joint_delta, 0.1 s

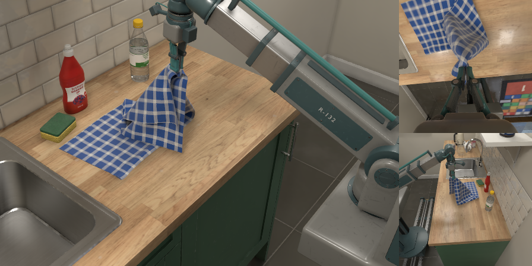R joints -9 115 63 113 0 -112 14, 630 89 421, 6 1 -100, -9 -100 -2, 2. Torso joints 625. Base. Camera -102 983 1124, 46 -63 -63, -79 -61 4

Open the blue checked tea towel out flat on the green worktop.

R571510497496498500353502 B500500500
